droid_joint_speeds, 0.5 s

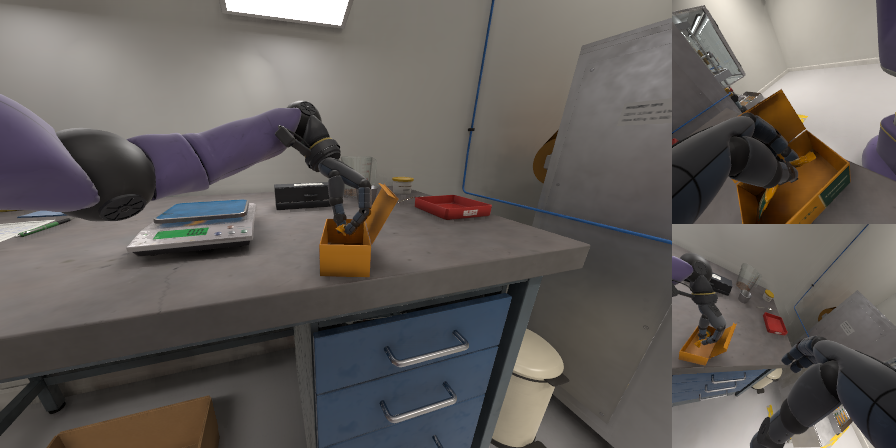R joints 126 11 -77 102 -98 103 -91, 445 10 318, 0 0 -100, 100 0 0, 83, tips 17 -11 104, 26 92 107, 7 92 107. L joints 70 27 -36 62 86 -97 -44, 582 214 64, -28 -8 -96, -27 96 0, 0, tips 17 -32 107, 26 -46 108, 7 -46 108. Torso joints 279. Camera 247 47 190, 83 47 -32, 49 -87 0

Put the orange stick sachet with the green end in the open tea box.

[0.00, 0.00, 0.00, 0.00, 0.00, 0.00, 0.00, 0.00, 0.000, 0.000, 0.000, 0.000, 0.000, 0.000, 0.000, 0.000, 0.000, -0.01, -0.01, 0.00, -0.04, -0.01, 0.02, -0.05, 0.92, -0.001, 0.032, 0.002, 0.000, -0.030, 0.002, 0.000, -0.028, 0.000, 0.000]
